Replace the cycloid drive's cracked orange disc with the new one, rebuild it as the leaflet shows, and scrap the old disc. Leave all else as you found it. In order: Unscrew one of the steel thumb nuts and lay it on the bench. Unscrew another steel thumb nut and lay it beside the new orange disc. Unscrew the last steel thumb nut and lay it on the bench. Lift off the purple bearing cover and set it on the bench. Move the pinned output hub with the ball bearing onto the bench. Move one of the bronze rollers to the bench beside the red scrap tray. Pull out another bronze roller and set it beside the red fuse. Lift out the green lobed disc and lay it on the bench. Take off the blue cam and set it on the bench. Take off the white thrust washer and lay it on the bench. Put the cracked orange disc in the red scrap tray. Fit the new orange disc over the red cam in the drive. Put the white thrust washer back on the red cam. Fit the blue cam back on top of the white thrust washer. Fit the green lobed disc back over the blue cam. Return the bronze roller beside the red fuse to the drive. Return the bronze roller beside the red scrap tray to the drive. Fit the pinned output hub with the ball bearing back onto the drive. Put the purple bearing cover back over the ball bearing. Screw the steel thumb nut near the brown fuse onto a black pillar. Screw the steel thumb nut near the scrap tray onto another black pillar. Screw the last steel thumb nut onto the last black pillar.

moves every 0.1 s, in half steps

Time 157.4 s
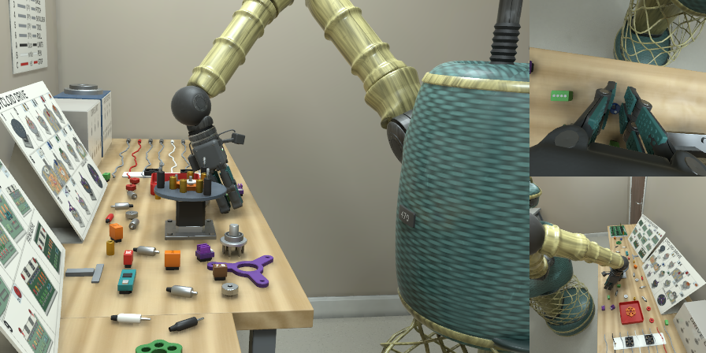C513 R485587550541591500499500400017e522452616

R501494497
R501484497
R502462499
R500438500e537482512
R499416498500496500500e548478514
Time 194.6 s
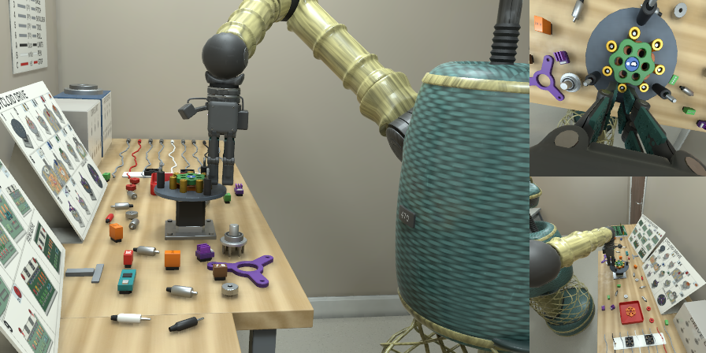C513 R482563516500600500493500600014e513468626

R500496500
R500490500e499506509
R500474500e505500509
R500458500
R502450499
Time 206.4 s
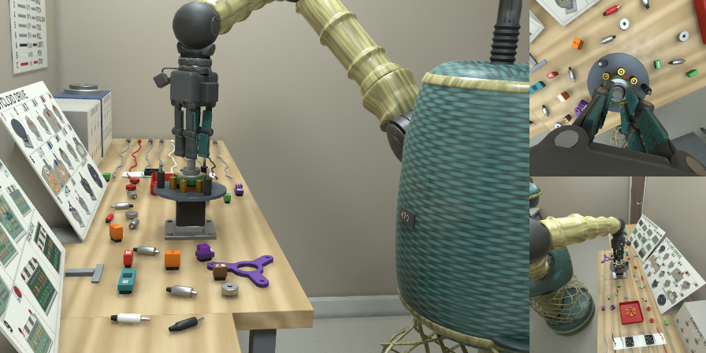C513 R468550515500600500559500581025e519456619

R515484477500486500540
R526490460502476499540
R540496440502466499540e478494463
R548500422500456500530
R554506416500450500500
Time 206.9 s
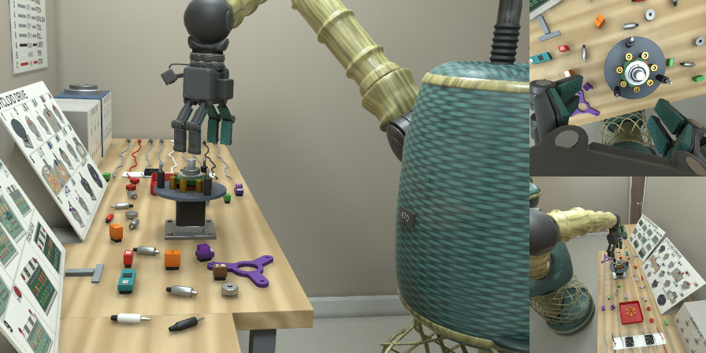C513 R474548505500600501541499591108e515454611

R557516412500448500500
R558532410499448498500
R556548411499448498500e445512422
R554568411497448499500e441520416
R553584414497448499500e439524405
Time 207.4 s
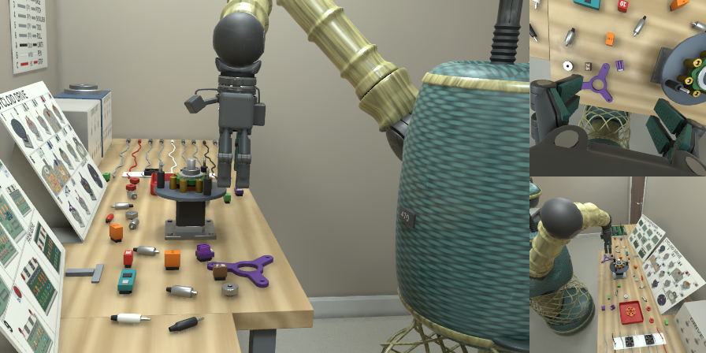C513 R491558479500600501488499599107e503455589

R548594424498454501500e443530404
R541596438498464501500e448534413
R527590458497476499500
R515580477497486499500
R507560491
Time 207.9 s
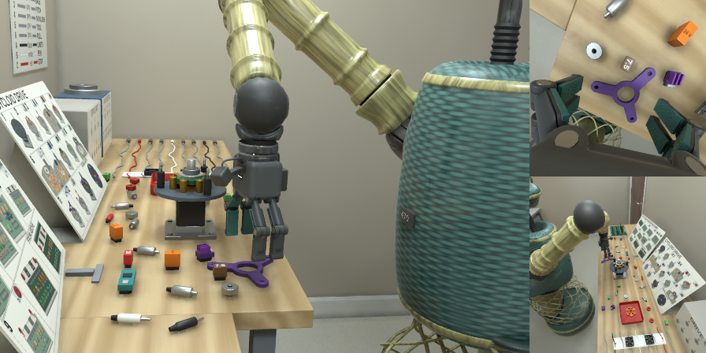C513 R500582465500600501460499591107e490462567

R503542497
R500524500500500500500
R500512500
hold
hold
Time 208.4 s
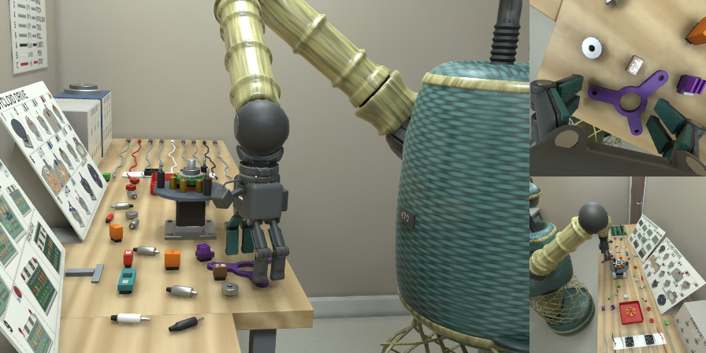C513 R500589464500600500459500591107e488464564

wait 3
R500500500
R500502500
R500506500
R500508500
R500508500
R500508500
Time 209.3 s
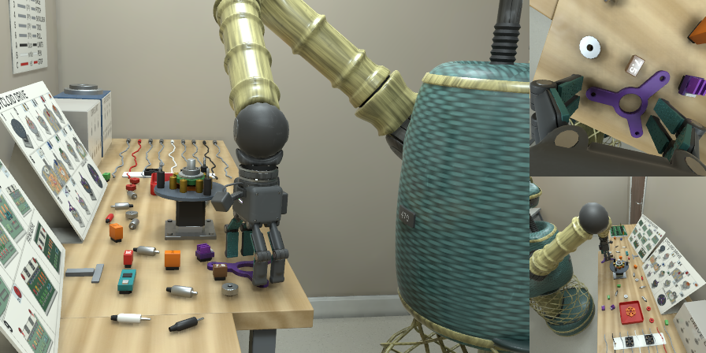C513 R500590464500600500459500591107e488465563

R499506498
Re494506502
hold
hold
hold
hold
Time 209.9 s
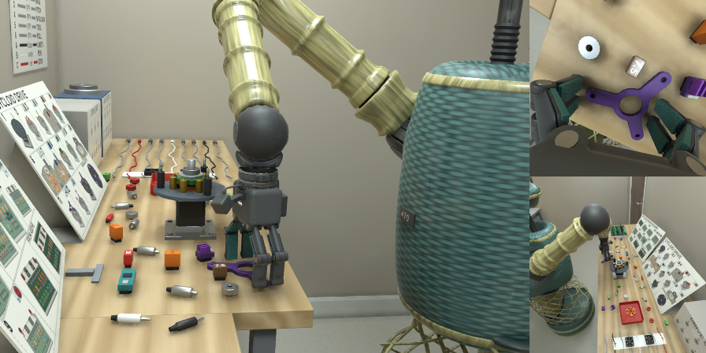C513 R500591464500600500459500591107e487466563

R500500500500500500481
hold
hold
hold
hold
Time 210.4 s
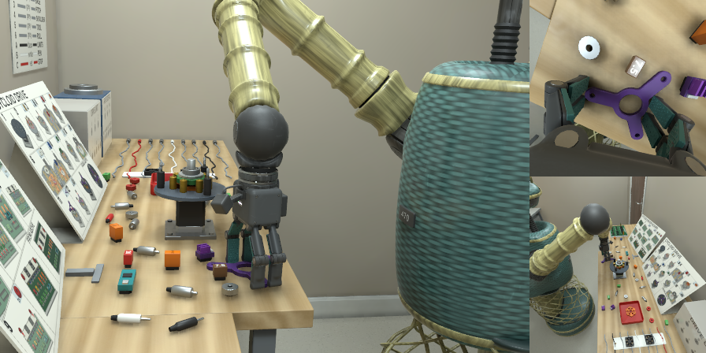C513 R500591464500600500459500591095e487466563

R500502500500500500491
hold
hold
R500496500
R500488500
R502466499
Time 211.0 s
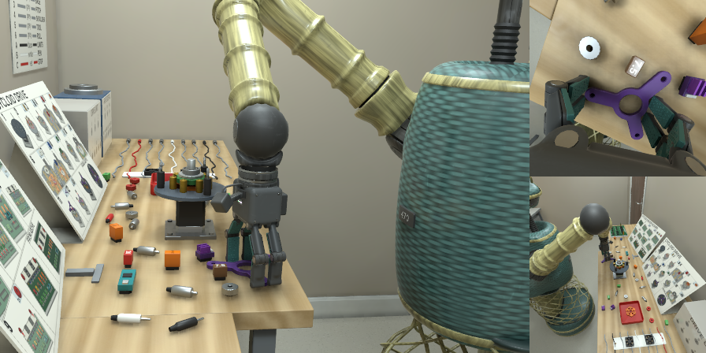C513 R500590464500600500459500591094e487465564

R501442502
R498416505500504500500e527472543
R495402508500510500500e532470552
R483394523500526500500e544464560
R471394541500544500500
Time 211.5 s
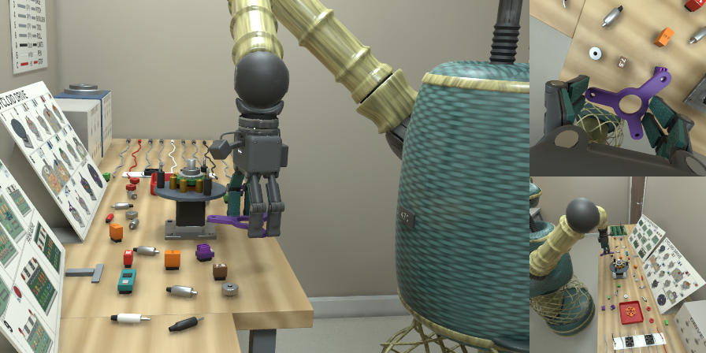C513 R498567467499600500468500595094e496457576

R454406560499562498500
R441422576499578498500
R435448584502588499500e559472572
R434470587502592499500
R434490587503592501500
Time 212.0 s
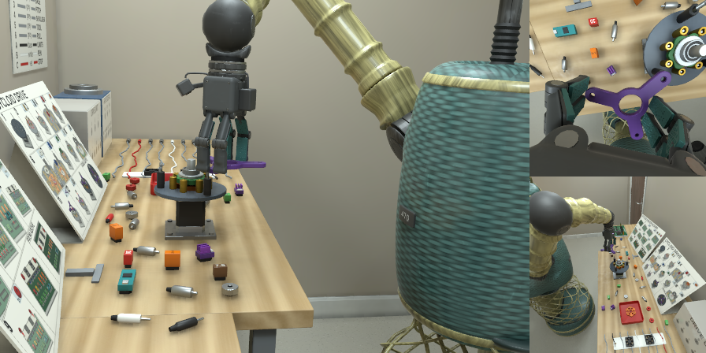C513 R483550487501600499538501592094e512449596

R434498587503590501500
R434500587501590502500e543484535
R435500584501588502500e539486530
R445500574500576500500
R455500557502560499500
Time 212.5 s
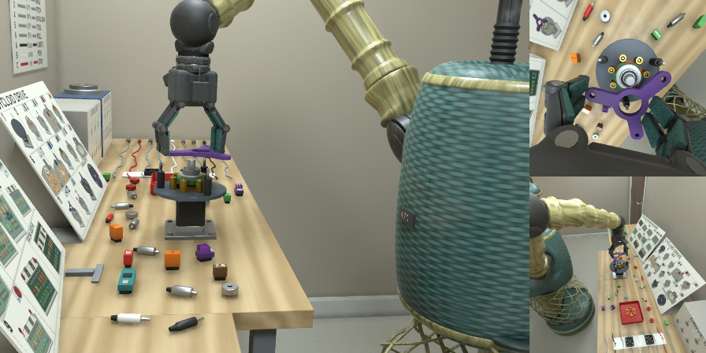C513 R467549509501600499593500537094e523445606

R470508539503540501500
R484516521503524501500
R495518508
R498516501
hold
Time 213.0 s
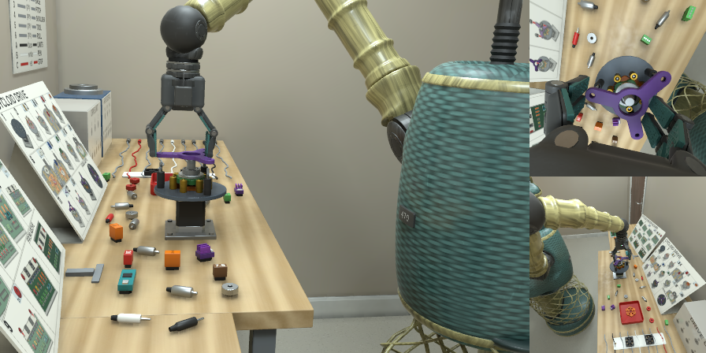C513 R462553515500600500599500517094e524444605

R500502500
hold
hold
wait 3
R500502500500502500500
R500506500
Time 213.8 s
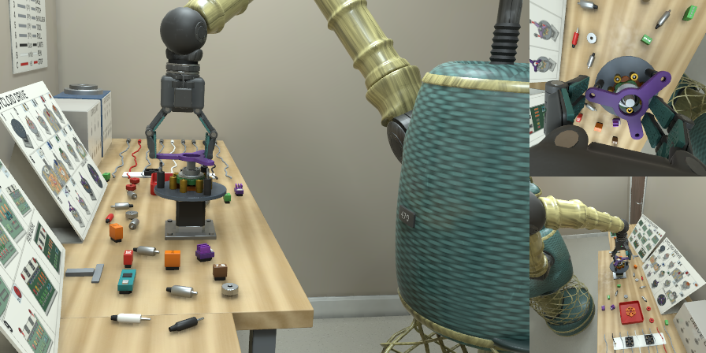C513 R462553515500600500599500517094e524444605

R500508500500502500500
R500508500
R500508500
R500508500
R500510500
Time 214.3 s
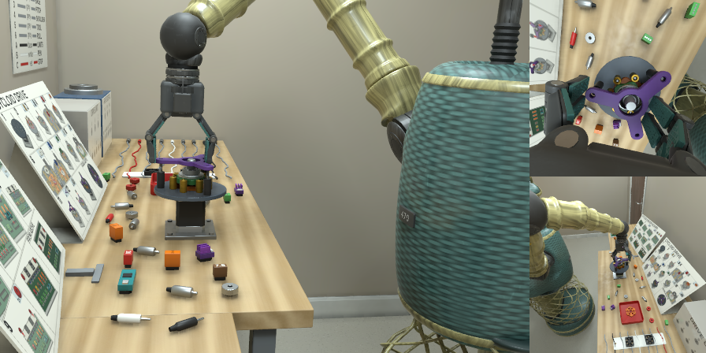C513 R462556515500600500599500515094e523444604

R502510499
R502508499
R500508500
R499508498
R499510498
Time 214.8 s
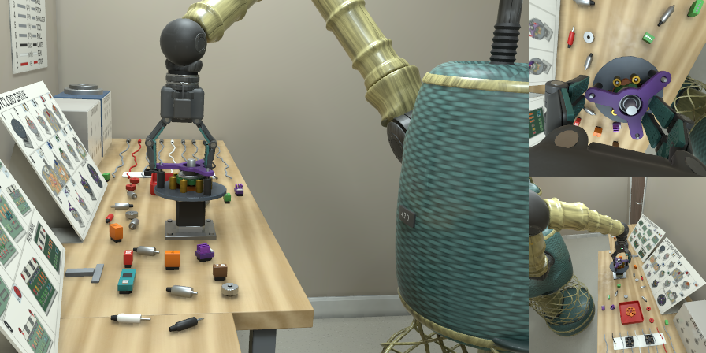C513 R462558515500600500599500515094e522445603

R500510500
R502510499
hold
R499506498
hold
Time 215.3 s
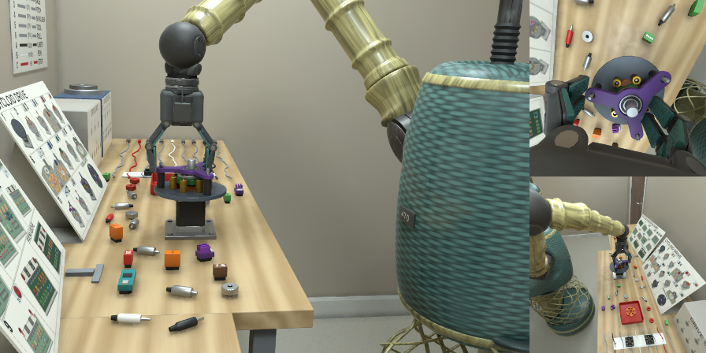C513 R462560515501600501599499516094e521445603

hold
R500502500499500503510
R500498500
R500494500e504502511
R502486499
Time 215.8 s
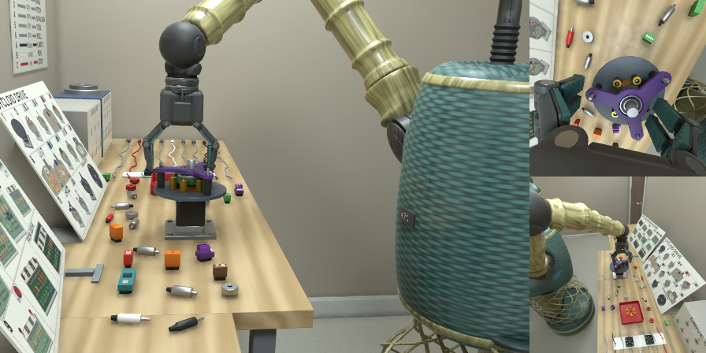C513 R462559515500600501599499516104e521445603

R502470499
R499456498
R502460499
R500476500
R500490500
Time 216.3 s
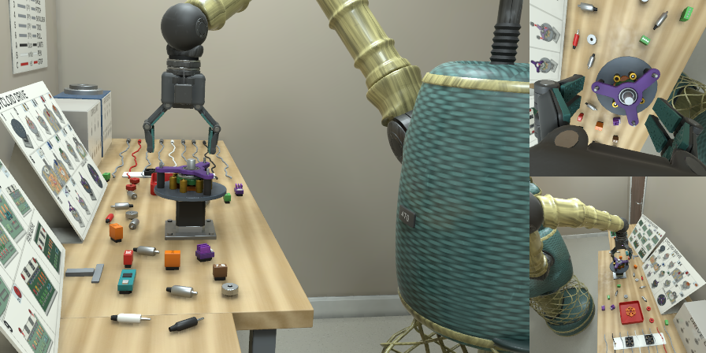C513 R462551515500600500599500516104e525444605

hold
hold
R502492495500500500460
R504488488500498500460
R512490470500496500460
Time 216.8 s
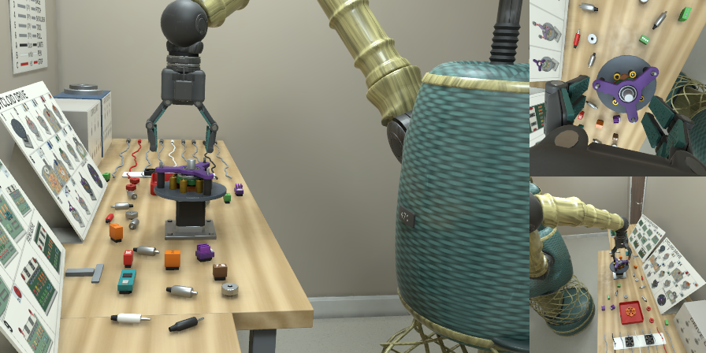C513 R463549514500600500599500516083e525443604

R520496450500494500460e489492472
R531500429500490500473e485490454
R539500411500486500500e484486440
R544500400500484500500e482484430
R545502398500484500500e480486424
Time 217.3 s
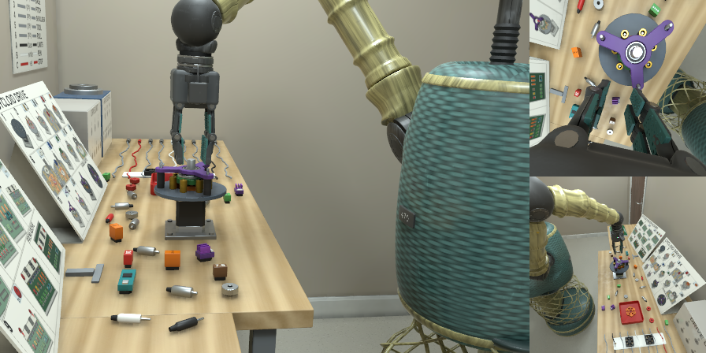C513 R471549494500600501597500526036e522439590

R544510400498486501500
R543520398497486499500
R544540396497484499500
R544560396500484500500
R544578400500486500500e461518391
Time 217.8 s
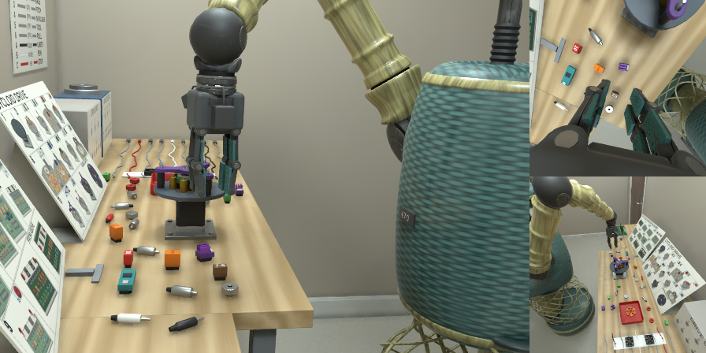C513 R483557466500600501592500539036e515438564

R541588405497486499500
R536592418497488499500
R529586434498490501500
R518568457498494501500
R509550479498496501500
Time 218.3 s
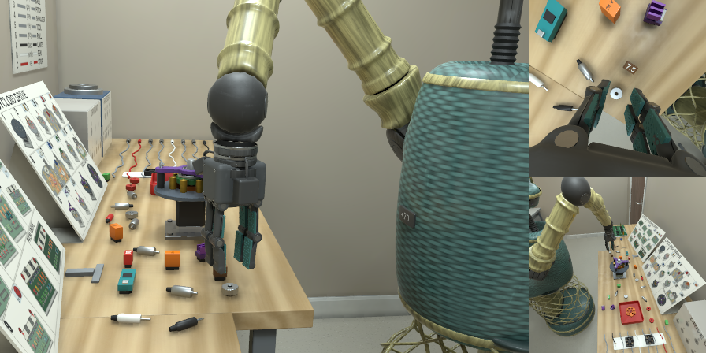C513 R491579447500600501588500548036e507445538

R502528495
R502512499
R500504500
hold
hold
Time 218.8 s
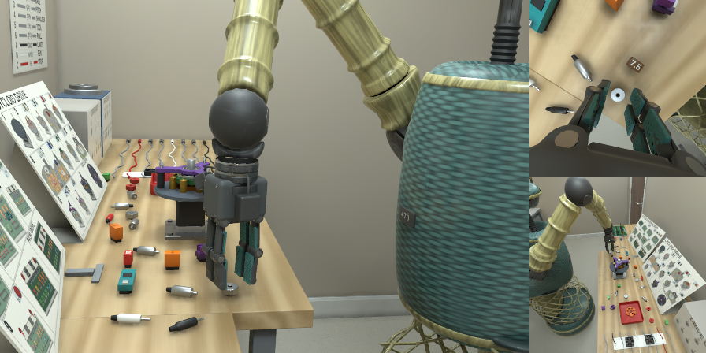C513 R492584446500600500587500549036e506446535

hold
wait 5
R500502500
hold
R501506502
R500512500
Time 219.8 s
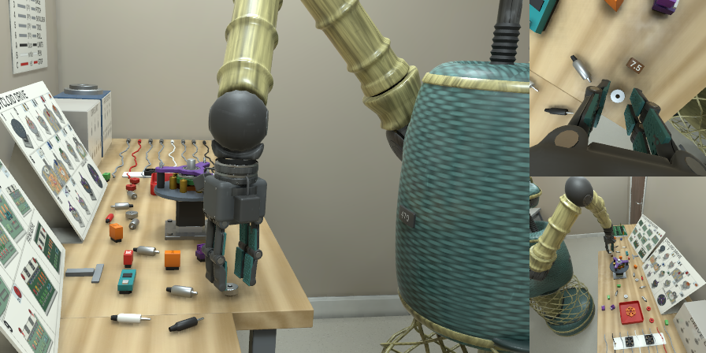C513 R492584446500600500587500549036e506446535

R500516500
R500518500
R500516500
R500514500
R500508500
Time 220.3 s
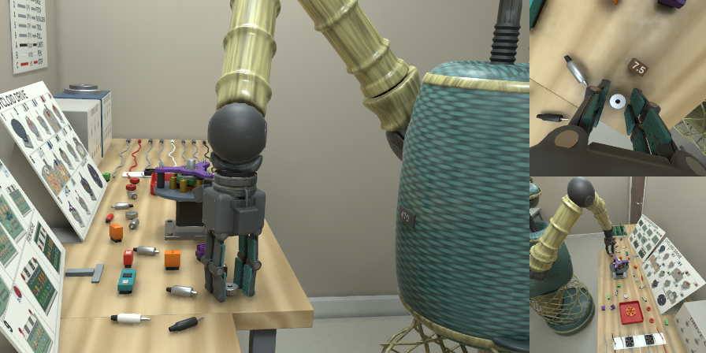C513 R491589446500600500587500549036e505448533

R502504499
hold
hold
hold
R500500500499500498484
hold
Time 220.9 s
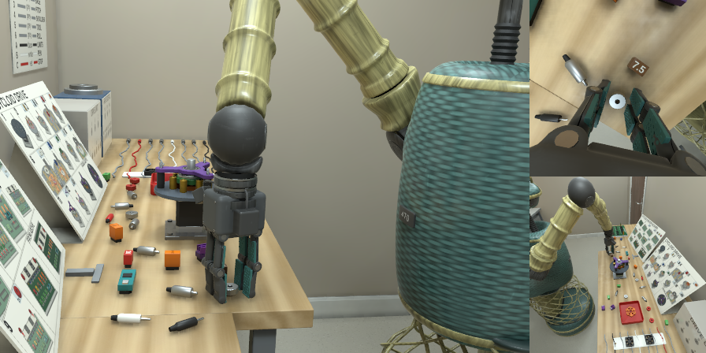C513 R492589446500600500587500549030e505448533

hold
hold
hold
R500498500500500500497
hold
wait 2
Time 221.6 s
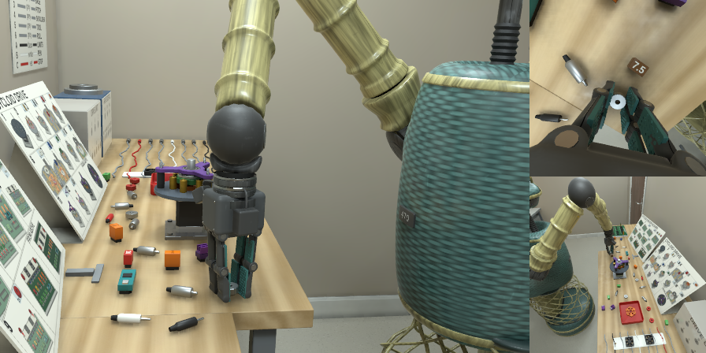C513 R491589446501600500587500549022e504448533

R500496500
R500488500
R498468505
R497446514501498502500e511482545
R492422535501492502500e512478577
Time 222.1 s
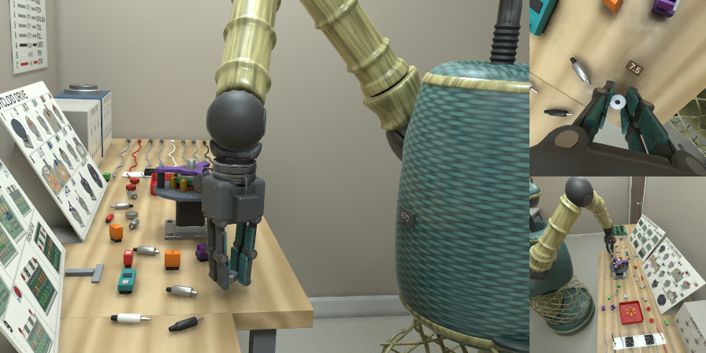C513 R491584447500600500587500549022e506446538

R486408554500486500500e515476601
R481400575499480498500e519480623
R478400589502478499500e522488637
R475408599502476499500
R472420602502474499500
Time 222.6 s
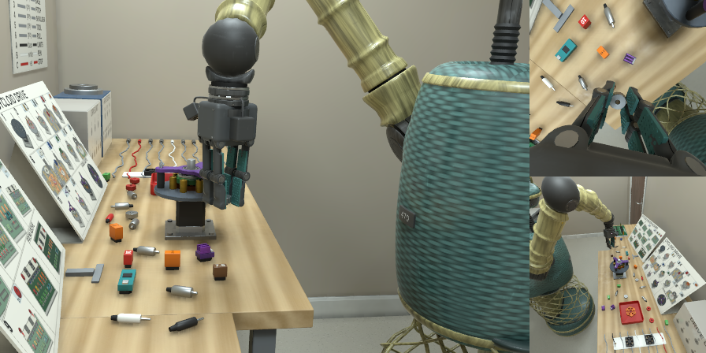C513 R486557468500600499577501564022e511442571

R472446602502472499500
R472470602502472499500
R473488600502474499500e506534607
R476498595503476501500e506538596
R479502581503480501500e508534578
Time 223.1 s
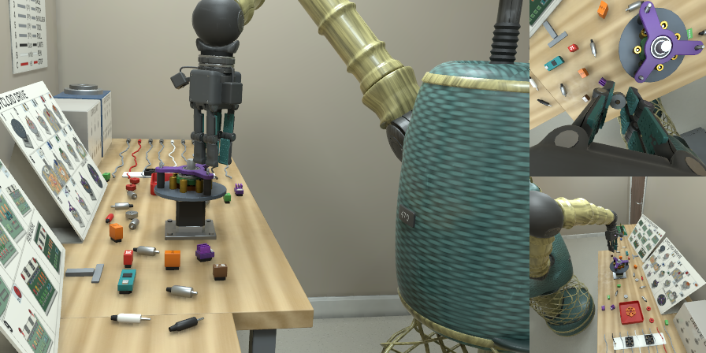C513 R479548495500600499558501581022e515449603

R485502561502484499500e507528559
R491504538502490499500e504518535
R494510519
R498512507503498501500
R499512503
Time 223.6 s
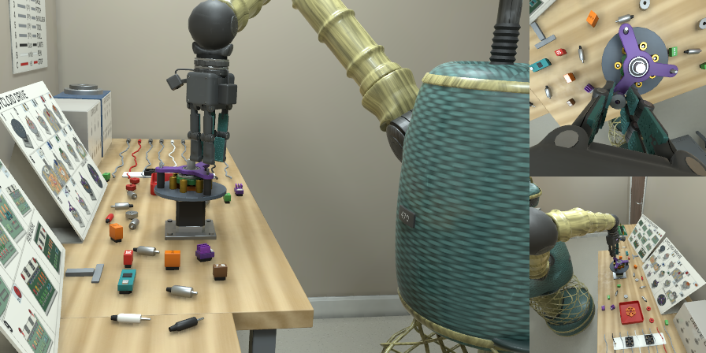C513 R476550504500600499552500586022e516454612

R500508500
hold
hold
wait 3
R502498499
R502500499
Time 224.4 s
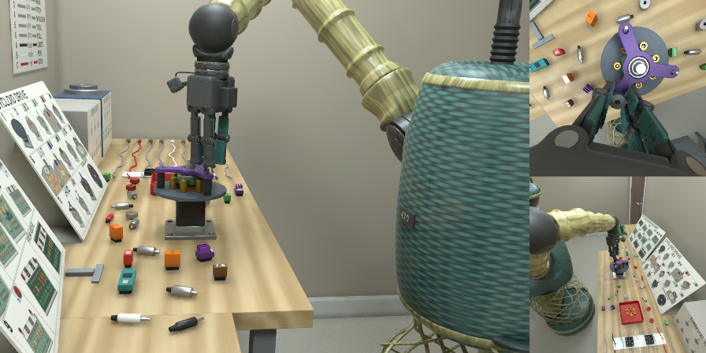C513 R477551504500600500551500586022e516454611

R501504497
R499508498
R500510500
R500510500
R502508499
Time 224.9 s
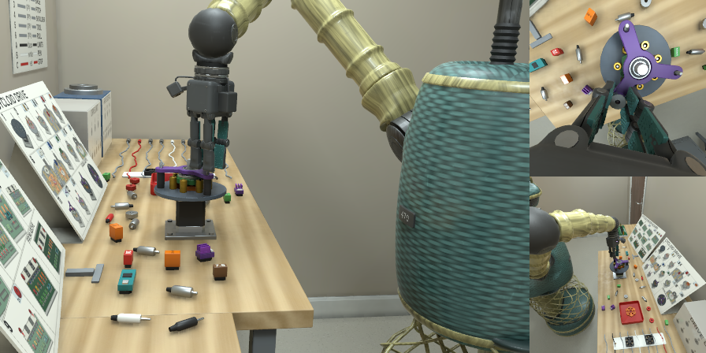C513 R476554504500600500551500586022e515454611

R502508499
R500510500
R500508500
hold
hold
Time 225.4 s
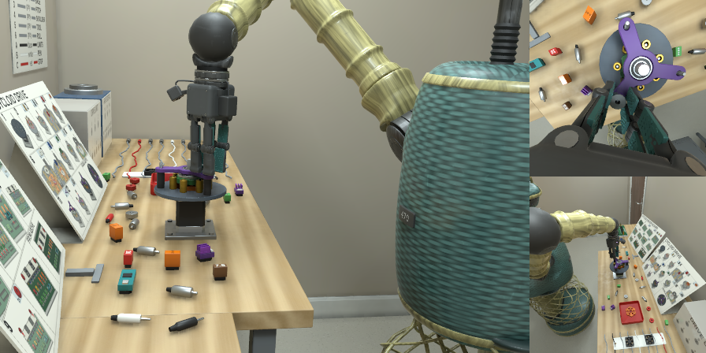C513 R477555504500600500551500586022e515455611

R499502498500548500500
R499502498499596498500e532454465
R501502497500614500500
R502502499498616501500
R502502499498618501500e552438440
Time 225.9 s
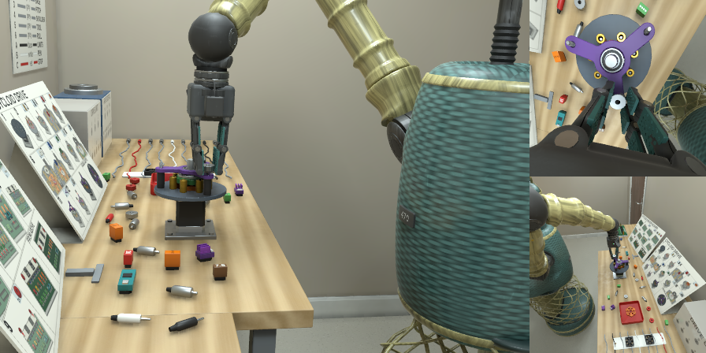C513 R477555504500600499599500514022e523443601

R500500500500608500500
R500500500500568500500
R500500500500526500500
hold
hold
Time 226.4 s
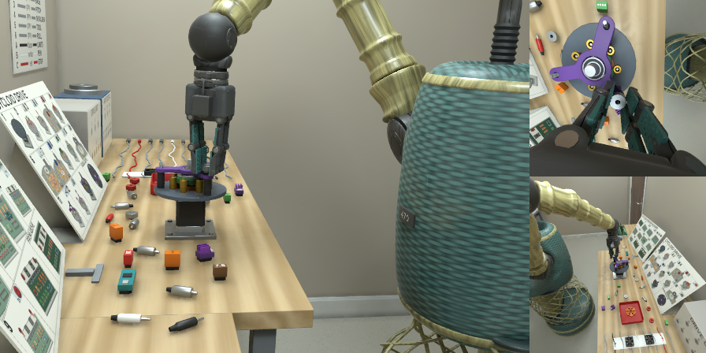C513 R476555504500600499596500472022e530435593

R500500500503498501505
hold
R500500500500500500500
R500500500
hold
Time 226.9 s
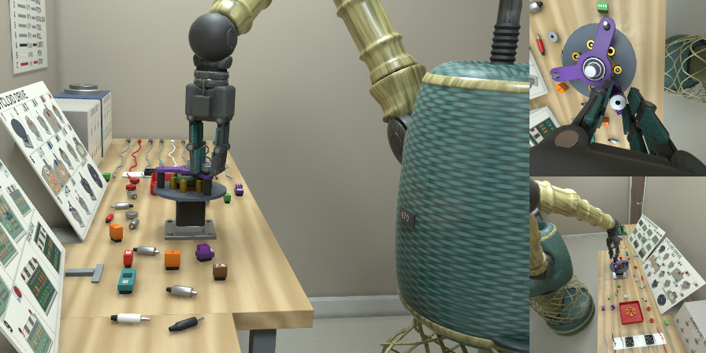C513 R476555505500600500596500472027e531435592

R497500499
R492500496
R486500475
R482500453e473502461
R490500457
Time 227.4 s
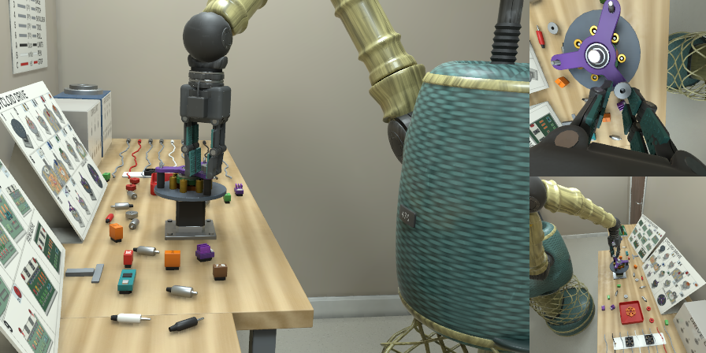C513 R475555500500600500596500472028e527435588

R507500485
R519498523
R523496549
R523498562
R522498560
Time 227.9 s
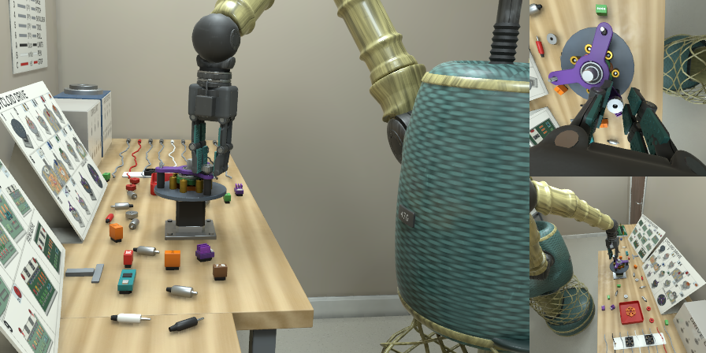C513 R478556508499600499596501473028e532435594

R507498540
R490498514
R481500477e478506481
R478502448
R474502435
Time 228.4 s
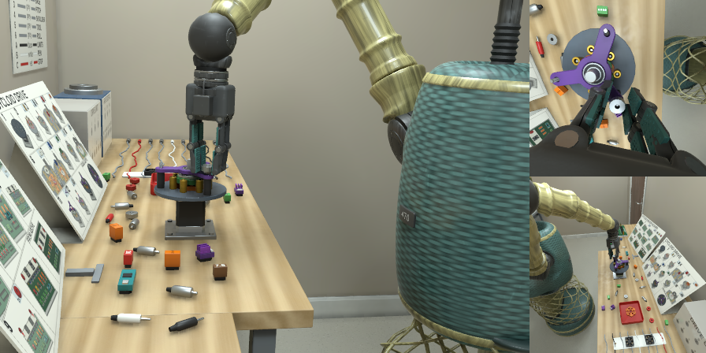C513 R476555505501600500596499473028e530436595

R476500436
R493498458
R507500485
R519498521
R521498550
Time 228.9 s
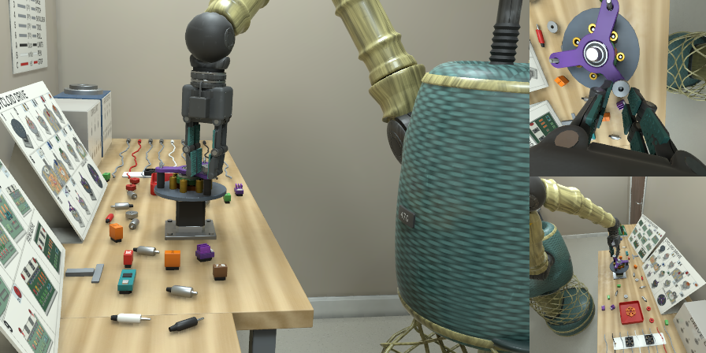C513 R476555501500600500596500473028e529434588

R524500564e528506562
R522498560e524508559
R507500540
R492498514
R481500477
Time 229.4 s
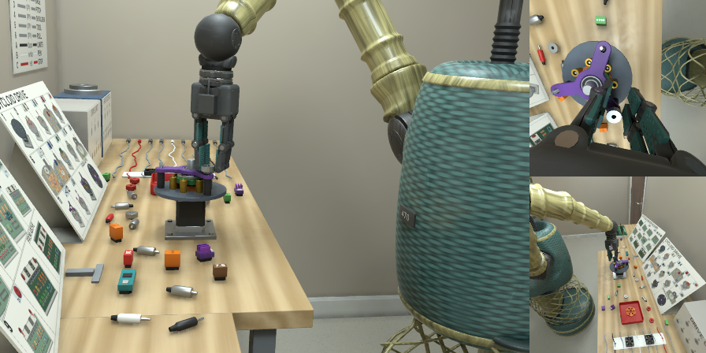C513 R478555511500600499596500473028e533436599

R478500448
R474500435
R476500436
R492500456
R507500485
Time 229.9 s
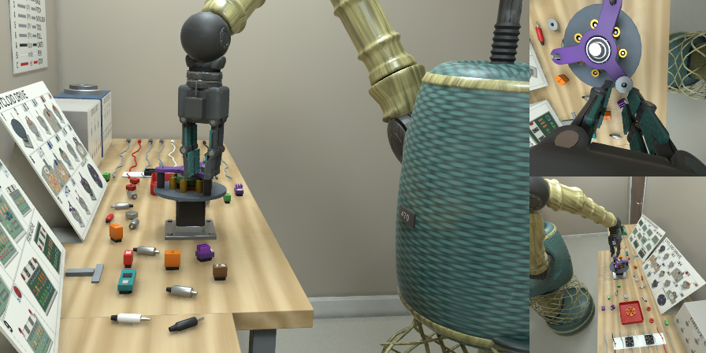C513 R475556498501600500596499472027e527435586

R519498521e516500526
R521498550
R525500566
R523498562
R507498540
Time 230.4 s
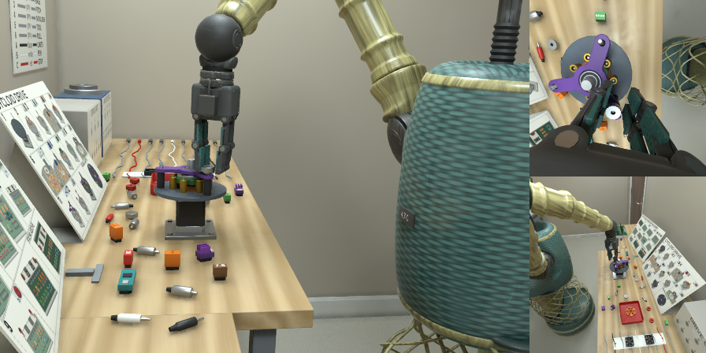C513 R479555510499600499596501472028e533435597

R492498514
R481500477
R478500448
R473500433e466498442
R476500436
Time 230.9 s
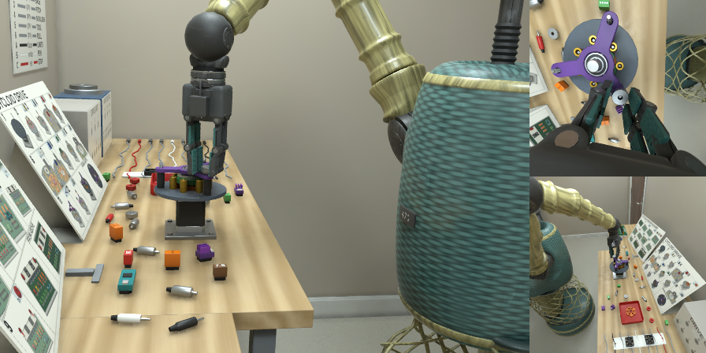C513 R476555503501600500596499473028e529435591

R491500459
R507500485
R519500521
R521498544
R518498536
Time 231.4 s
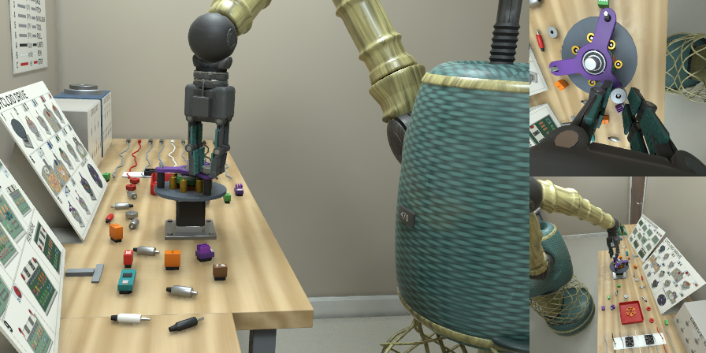C513 R476555502500600500596500473028e530435591

hold
R506500500
hold
R506500504
R512500526
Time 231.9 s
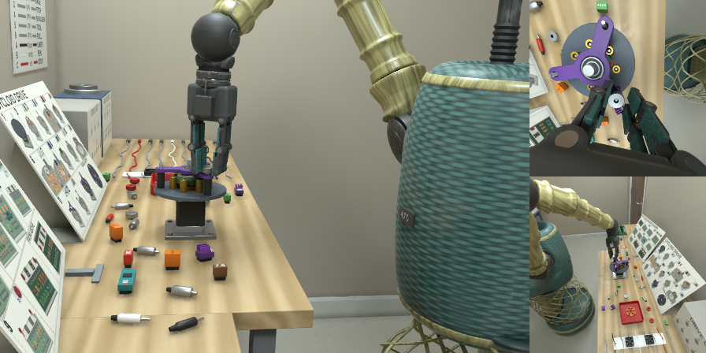C513 R477555504499600500596501473028e531434592

R518500547
R507500540e508510540
R490498514
R481500477
R482500451
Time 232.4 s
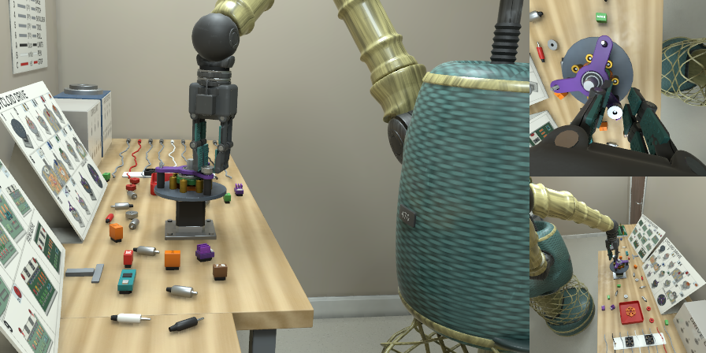C513 R477555508501600500596499473028e532436598

R487500460
R497500482
hold
hold
hold
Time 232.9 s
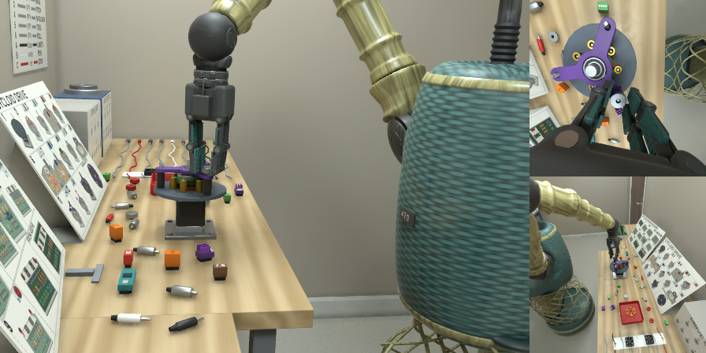C513 R476555505500600500596500473027e530435593

hold
R502500499500500500488
R502500499
hold
hold
hold
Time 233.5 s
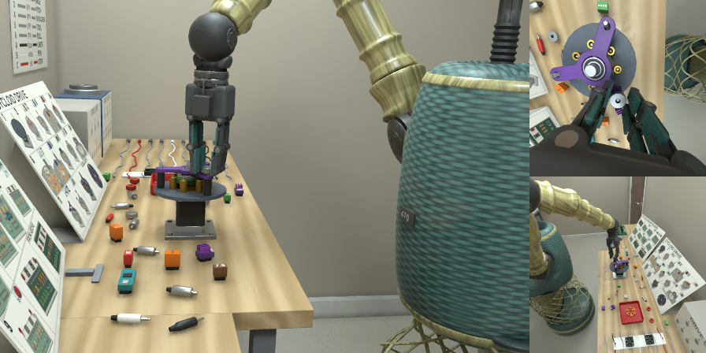C513 R476555504500600500596500472025e530435593

hold
hold
hold
R500500500500502500500
R500500500500520500490
R500500500500538500500
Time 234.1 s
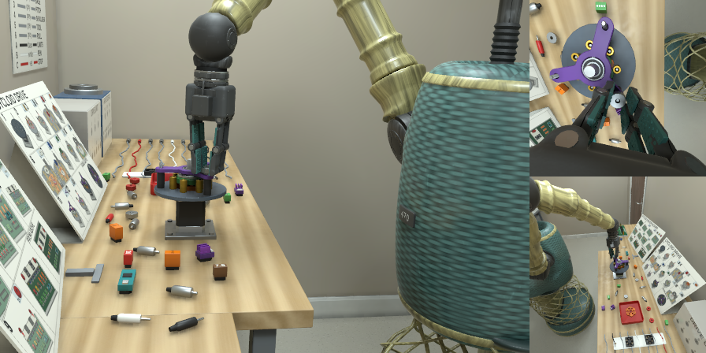C513 R476555504500600500594500467022e531434592

R500500500500546500500
R500500500500544500500e521482471
R500500500500528500500
hold
hold
